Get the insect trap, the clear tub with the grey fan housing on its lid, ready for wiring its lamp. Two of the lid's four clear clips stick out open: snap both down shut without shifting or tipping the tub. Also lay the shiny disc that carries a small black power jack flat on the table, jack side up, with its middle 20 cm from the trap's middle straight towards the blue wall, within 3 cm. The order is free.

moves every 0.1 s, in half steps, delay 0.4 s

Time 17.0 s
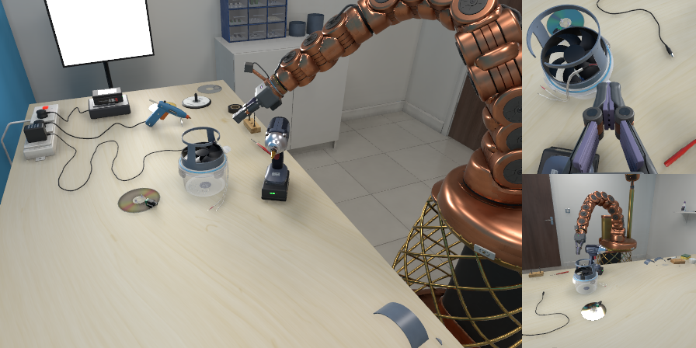C533 R483622506425565492490500600000e575545501

R503530501500484500500
R501512497500492500500
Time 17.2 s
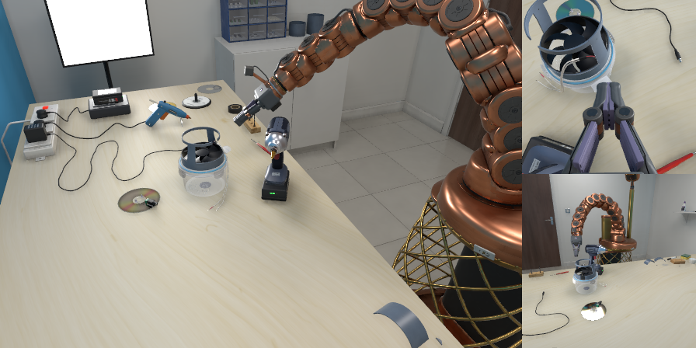C533 R483627508426565482476500597000e574550506

R499502498e490492506
Re492486506
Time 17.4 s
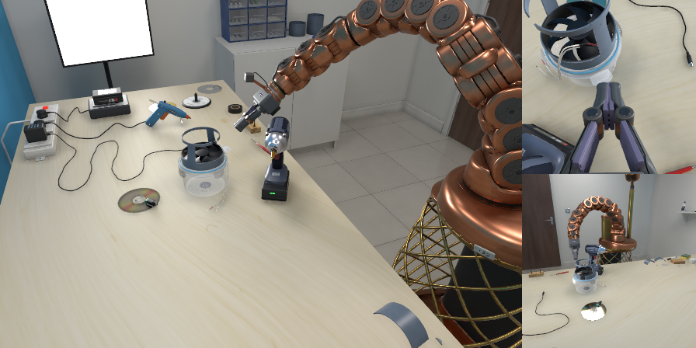C533 R483632509428564473465500594000e572555509

hold
R500500500
